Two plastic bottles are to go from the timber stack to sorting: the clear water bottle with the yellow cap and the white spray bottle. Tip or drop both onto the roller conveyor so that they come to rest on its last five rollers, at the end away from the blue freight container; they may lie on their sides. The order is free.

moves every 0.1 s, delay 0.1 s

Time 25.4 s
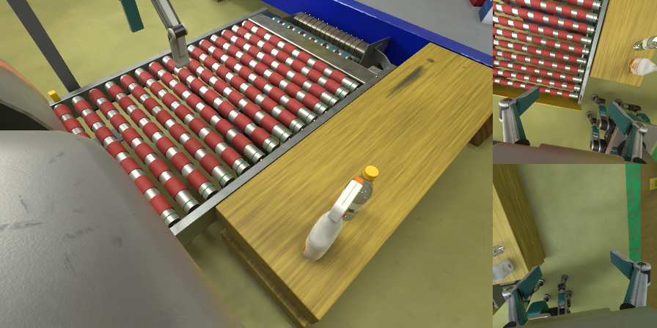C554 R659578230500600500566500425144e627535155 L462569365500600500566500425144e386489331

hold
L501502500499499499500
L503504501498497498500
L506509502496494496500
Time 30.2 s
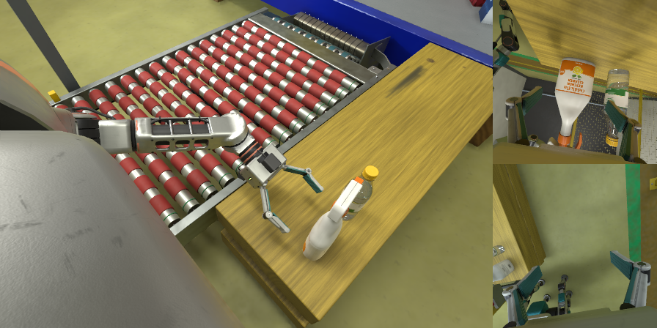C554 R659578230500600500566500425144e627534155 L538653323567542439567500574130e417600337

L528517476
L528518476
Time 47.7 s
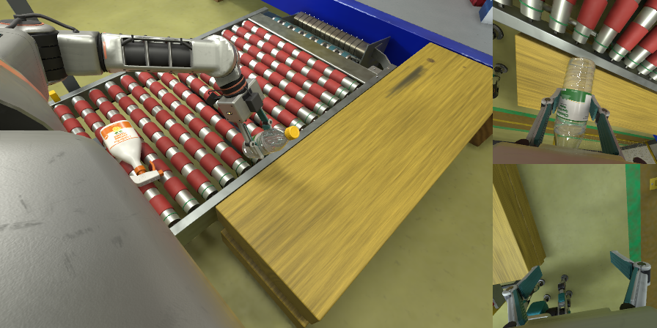C554 R659578230500600500566500425144e626534155 L513644370540590481558491581058e409565356

L454501524510503514500
L454501525510503514500
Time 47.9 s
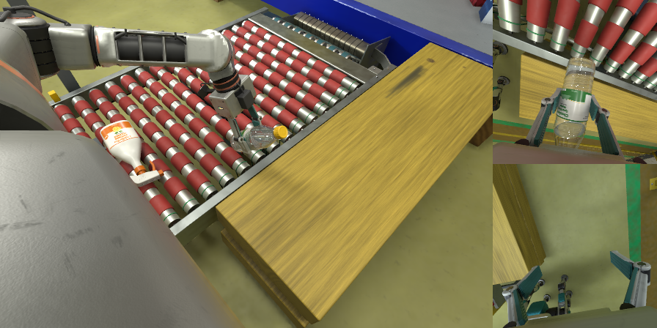C554 R659578230500600500566500425144e627534155 L505644375532594485561491579058e407563357

L454501526510503514500
L454501527510504514500
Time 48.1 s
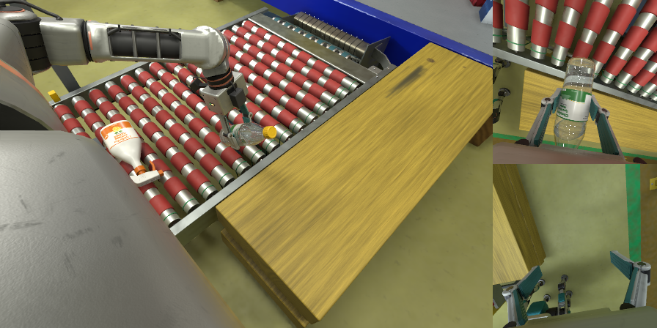C554 R659578230500600500566500425144e626534155 L497645379524597491563491577058e405560356

L455501527510504514500
L455502527511504514500
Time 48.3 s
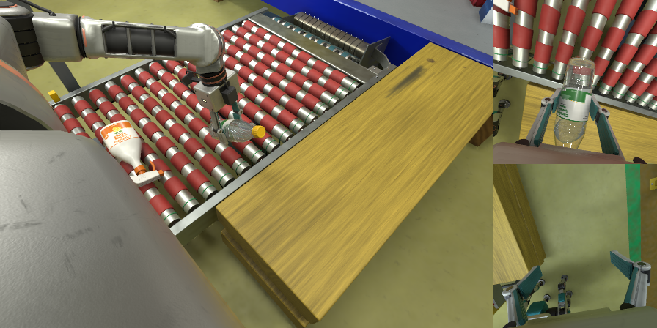C554 R659578230500600500566500425144e627534155 L489645384516599496565492576058e403558356

L455504527510503514500
L454507526510503514500
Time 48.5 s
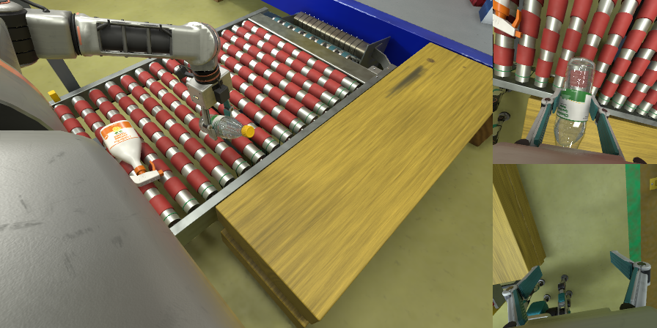C554 R659578230500600500566500425144e626534155 L482646389508600502568493573058e402557356

L454509525510503513500
L453511525510503513500e494494498
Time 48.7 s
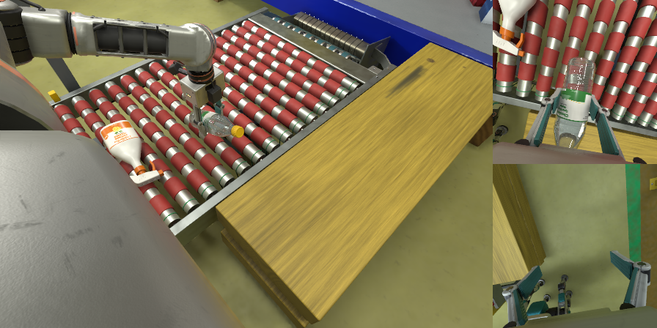C554 R659578230500600500566500425144e627534155 L474647393500600508569494572058e400556355

L453512527510503512500e494494498
L453512527509503512500
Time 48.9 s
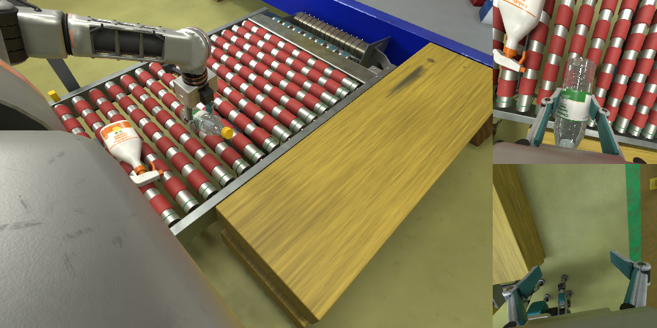C554 R659578230500600500566500425144e627534155 L466649398493599514571495570058e399555355

L454513525508503511500
L456514523508502511500
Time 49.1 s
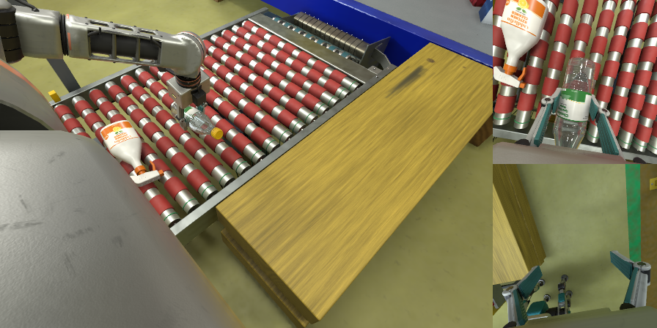C554 R659578230500600500566500425144e627535155 L458652403486597520573496569058e398554355

L457515523507502510500
L458518523506502508500
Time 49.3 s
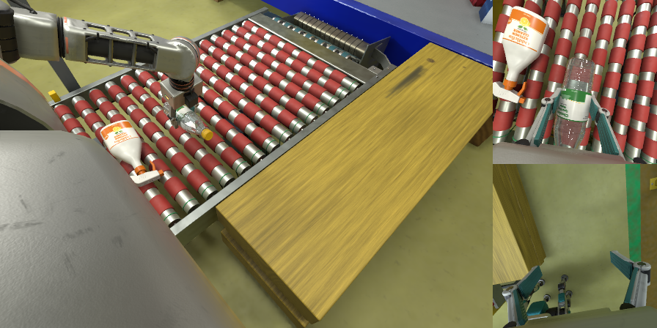C554 R659578230500600500566500425144e627535155 L450654407480595525574498567058e397554354

L459521523505502506500
L464523521504501504500
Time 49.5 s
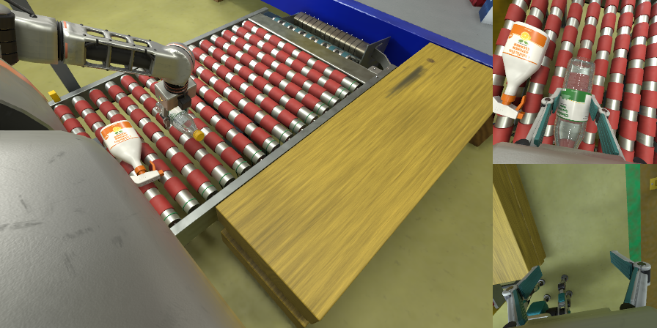C554 R659578230500600500566500425144e627535155 L443657411476593528575499567058e397555354

L470523518
L477523515
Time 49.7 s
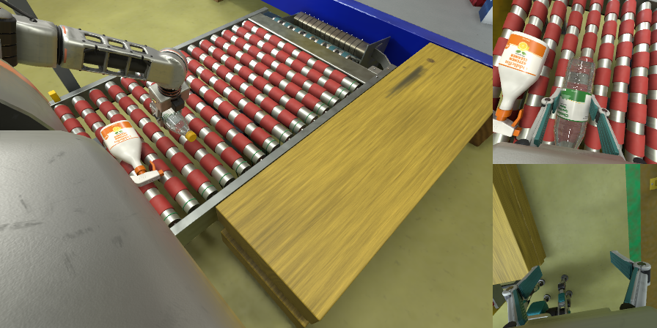C554 R659578230500600500566500425144e627535155 L436662415473591531575500566058e396556353

L482522513
L488521509
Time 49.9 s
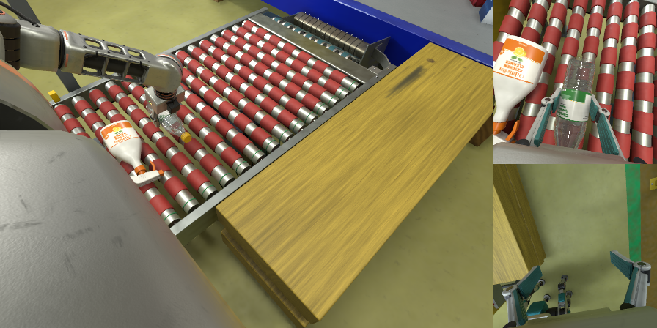C554 R659578230500600500566500425144e627535155 L432666418472591531575500566058e397558353

L492519506
L496516503
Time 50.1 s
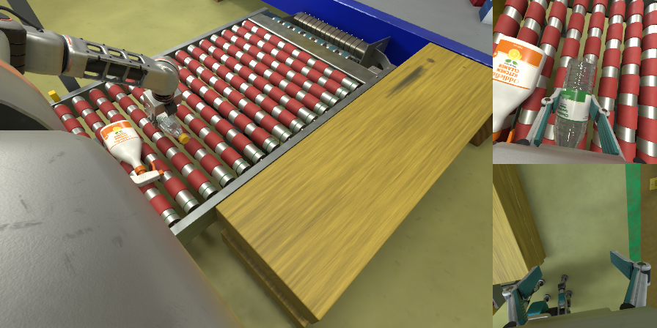C554 R659578230500600500566500425144e627535155 L429670420472591532575500566058e398560353

L497512502
L499507501
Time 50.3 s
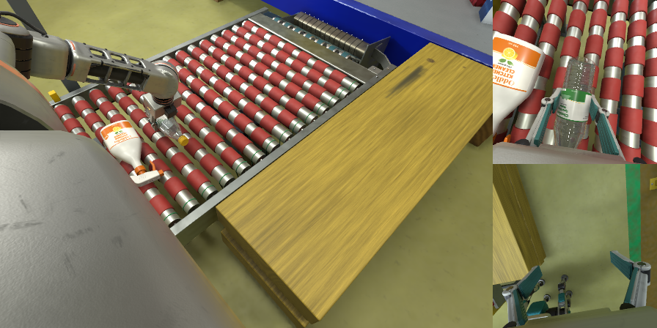C554 R659578230500600500566500425144e627535155 L428673421472591532575500566058e399562353

hold
hold
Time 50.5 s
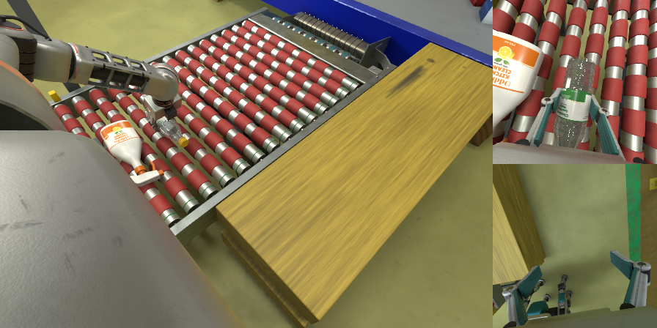C554 R659578230500600500566500425144e627535155 L428675421473591532575500566058e400563353

hold
L500499500500500500534
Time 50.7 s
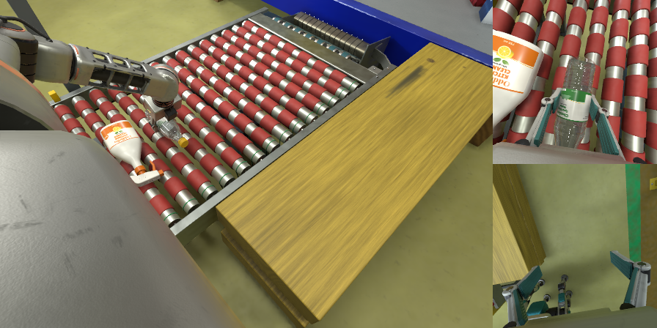C554 R659578230500600500566500425144e627535155 L428675421473591532575500566058e400564353

hold
hold
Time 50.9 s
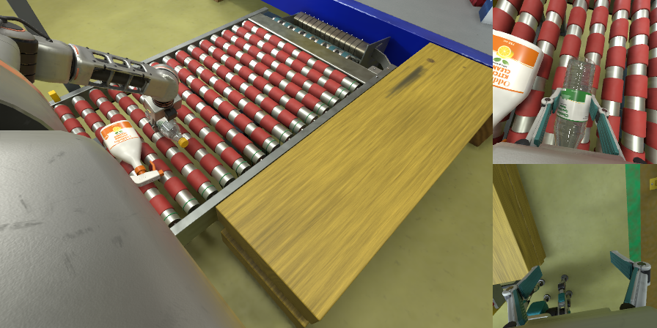C554 R659578230500600500566500425144e627535155 L428675421473591532575500566059e400564353

hold
L501499499
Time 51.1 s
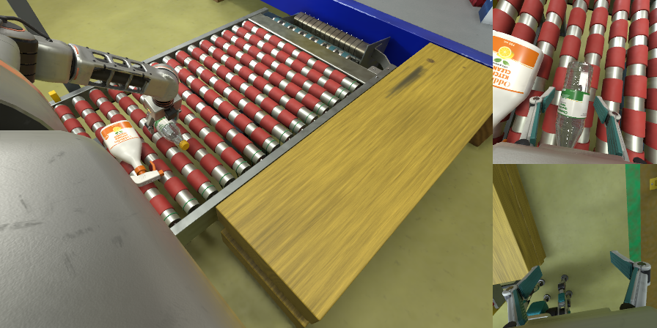C554 R659578230500600500566500425144e627535155 L428675421472591532575500566092e400564353

L502492496
L504483494
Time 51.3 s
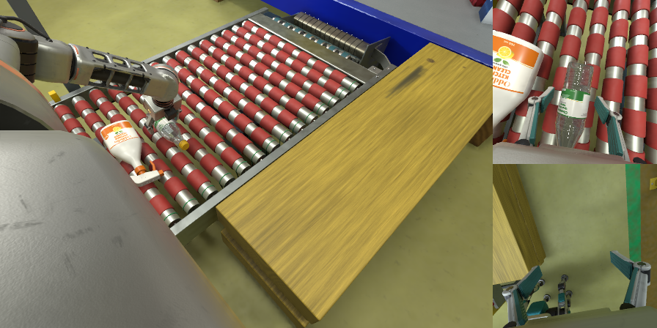C554 R659579230500600500566500425144e627535155 L428675421472591532575500566092e400564353

L508470489
L512461486
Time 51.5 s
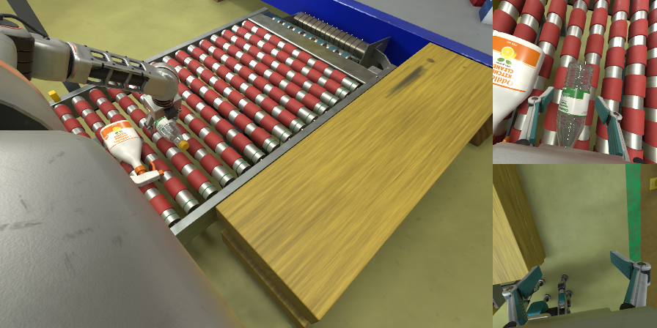C554 R659578230500600500566500425144e627535155 L428673420472591532575500566092e399562353

L513454484
L514452484500500501523
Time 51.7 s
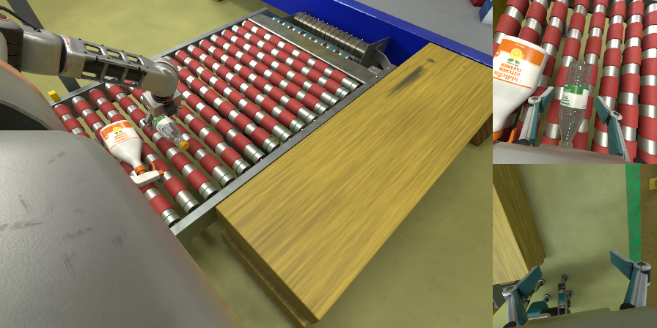C554 R659578230500600500566500425144e627535155 L430667418473591532575499566092e396558353

L515452485
L516452485499500500540
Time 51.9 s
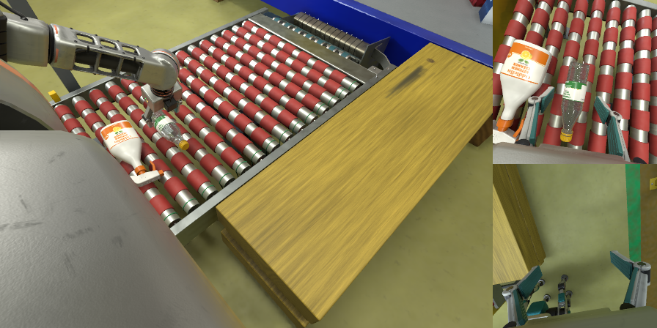C554 R659578230500600500566500425144e627535155 L433659415473591533575499566092e393553352

L516452486499500500539
L515453485499500500518
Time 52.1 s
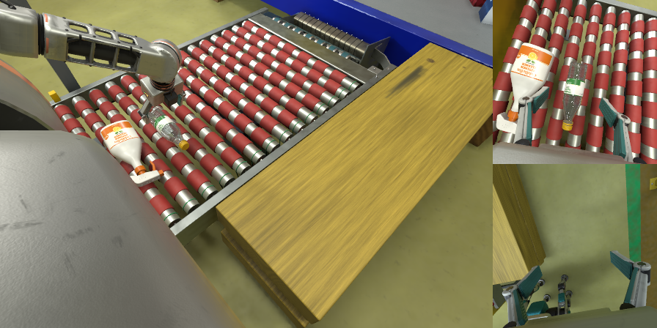C554 R659579230500600500566500425144e627535155 L435650413472590533576499566126e392549352

L514458486
L512463487
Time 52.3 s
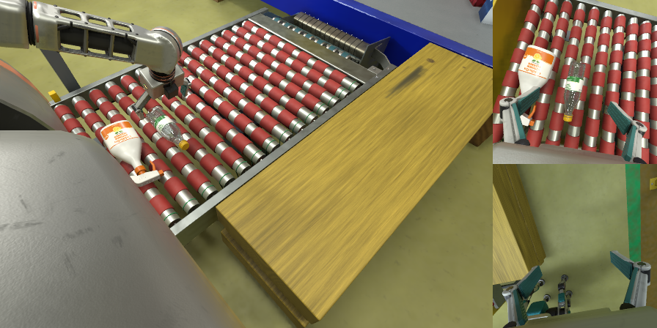C554 R659578230500600500566500425144e627535155 L438642410473591532576499565143e390546351

L509472489
L506479491
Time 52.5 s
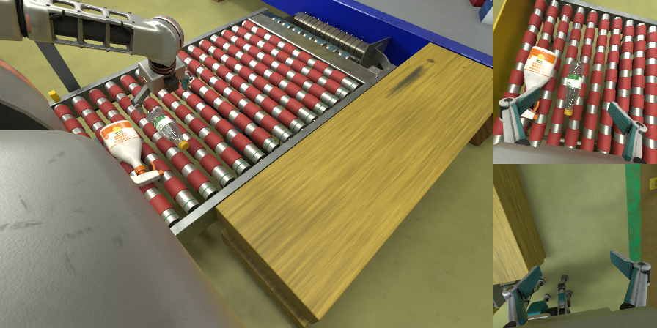C554 R659579230500600500566500425144e627535155 L440635407473591532576500565143e389543351

L503489494
L502495498
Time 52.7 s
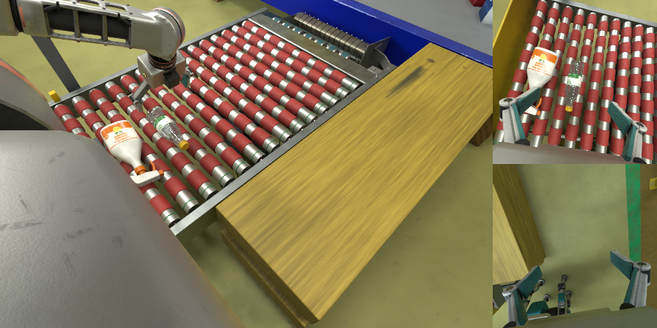C554 R659579230500600500566500425144e627535155 L441631406473591532576500565143e388542351

hold
hold
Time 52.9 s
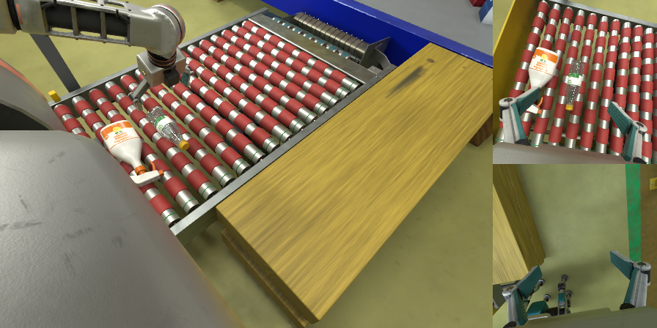C554 R659578230500600500566500425144e627535155 L442630405473591532576500565143e388541350

hold
hold
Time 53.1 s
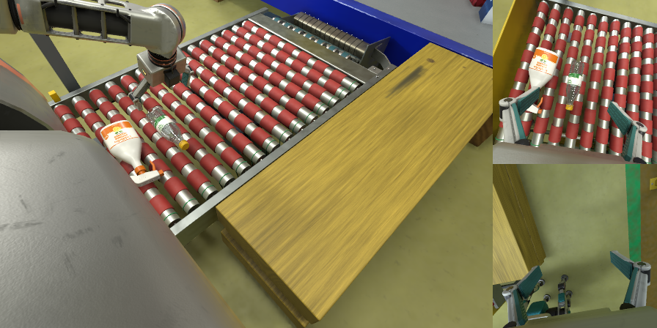C554 R659578230500600500566500425144e627535155 L442630405472591532576500566143e388541350

hold
hold
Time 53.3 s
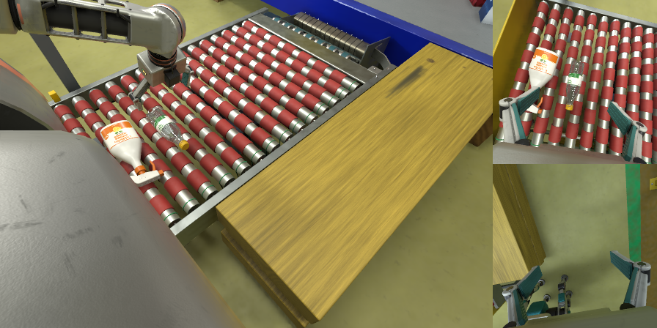C554 R659578230500600500566500425144e627535155 L442630405472591532576500566144e388541351

hold
hold
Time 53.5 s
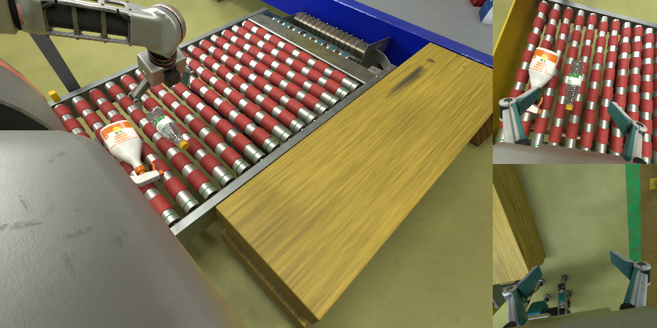C554 R659578230500600500566500425144e627535155 L442630405472591532576500566143e388541351

hold
hold
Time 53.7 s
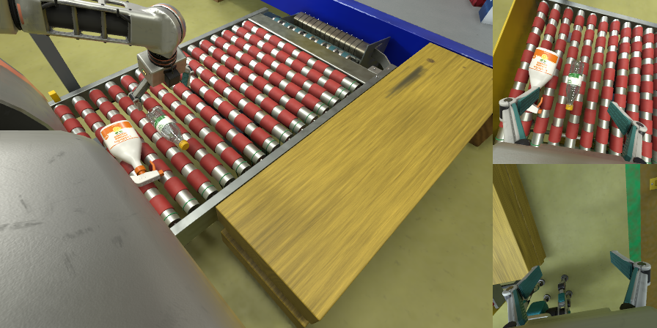C554 R659578230500600500566500425144e627535155 L442630405472591532576500566144e388541351

hold
hold
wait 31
done
